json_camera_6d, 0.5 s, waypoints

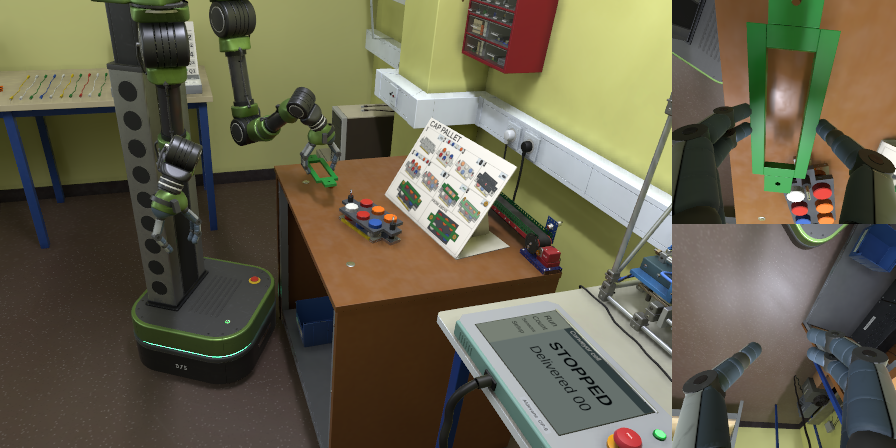R -405 48 1378, 11 88 47, 74 -39 55, 50, tips 0 -34 146, 12 33 146, -12 33 146. L -53 -189 1767, -5 86 50, 95 -11 29, 68, tips 0 43 145, 12 -43 146, -12 -43 146. Base. Camera 826, 4 -86 -50
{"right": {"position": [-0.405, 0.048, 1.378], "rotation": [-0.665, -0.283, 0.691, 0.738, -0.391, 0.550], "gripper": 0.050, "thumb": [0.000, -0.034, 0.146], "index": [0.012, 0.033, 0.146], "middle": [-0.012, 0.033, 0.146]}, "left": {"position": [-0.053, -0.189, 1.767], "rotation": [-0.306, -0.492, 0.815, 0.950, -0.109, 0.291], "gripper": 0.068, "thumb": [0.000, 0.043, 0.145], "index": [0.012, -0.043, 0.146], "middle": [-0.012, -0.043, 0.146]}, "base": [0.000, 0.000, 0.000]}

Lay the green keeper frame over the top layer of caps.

{"right": {"position": [-0.405, 0.048, 1.378], "rotation": [-0.665, -0.282, 0.692, 0.738, -0.392, 0.549], "gripper": 0.051, "thumb": [0.000, -0.034, 0.146], "index": [0.012, 0.033, 0.146], "middle": [-0.012, 0.033, 0.146]}, "left": {"position": [0.073, -0.128, 1.613], "rotation": [-0.514, -0.449, 0.731, 0.856, -0.221, 0.467], "gripper": 0.053, "thumb": [0.000, 0.025, 0.142], "index": [0.012, -0.028, 0.145], "middle": [-0.012, -0.029, 0.145]}, "base": [0.000, 0.000, 0.000]}
